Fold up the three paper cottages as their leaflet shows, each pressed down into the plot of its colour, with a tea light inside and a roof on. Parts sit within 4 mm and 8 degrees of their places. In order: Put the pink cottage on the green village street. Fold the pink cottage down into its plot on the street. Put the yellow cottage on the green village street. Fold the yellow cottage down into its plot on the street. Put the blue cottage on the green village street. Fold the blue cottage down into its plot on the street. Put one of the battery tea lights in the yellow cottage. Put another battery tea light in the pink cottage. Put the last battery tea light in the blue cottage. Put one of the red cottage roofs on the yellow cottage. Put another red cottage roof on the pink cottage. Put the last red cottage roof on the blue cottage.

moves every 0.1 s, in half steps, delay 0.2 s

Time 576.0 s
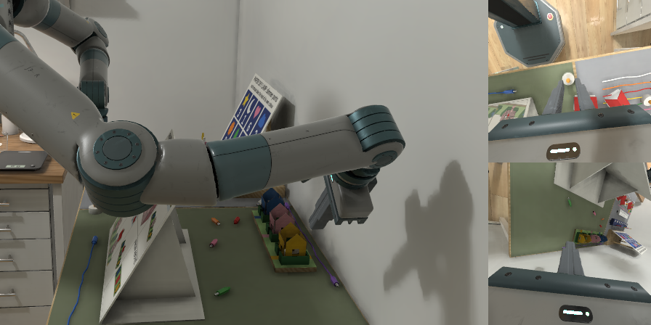C517 R536602493485576564483435574000e463562435 L409644625500600500487500599028e386549702

L501504498500500500503
L501508498
L498510499500500500495
L498514499
L499518497501500498496e510506498
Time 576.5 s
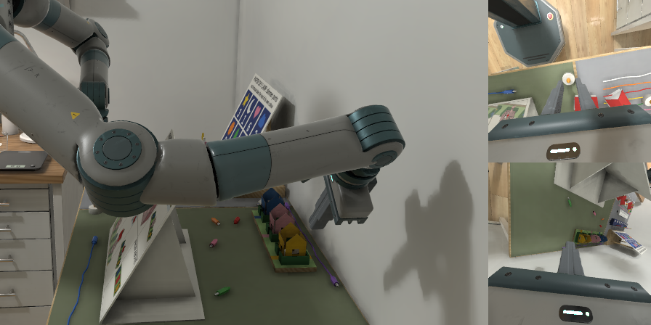C517 R536602493485576564483435574000e463562435 L409645625500600500487500599031e387550702

L499520497
L499520497
L499518497
L499516497
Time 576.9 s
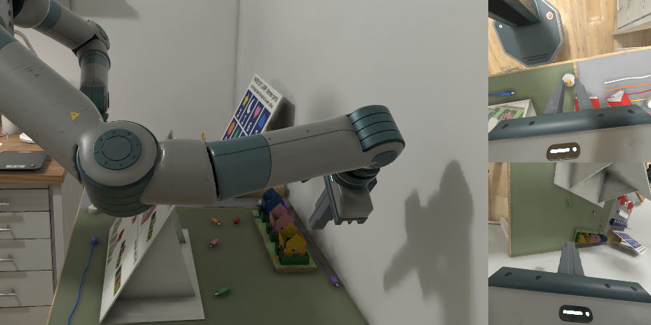C517 R536603493485576564483435574000e463562435 L409648624500600500487500599025e387551701

L499514497
hold
hold
L498502499
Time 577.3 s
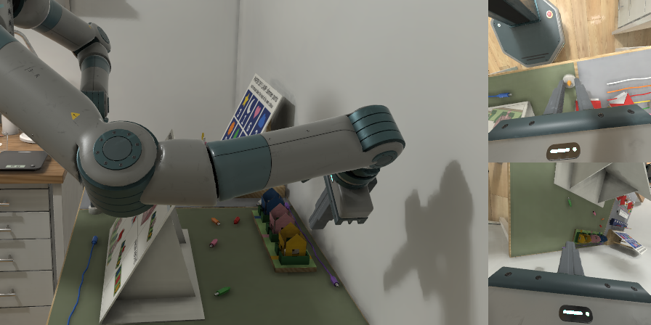C517 R536602493485576564483435574000e463562435 L409651624500600500487500599025e388553700

hold
hold
hold
L497498501500500500496
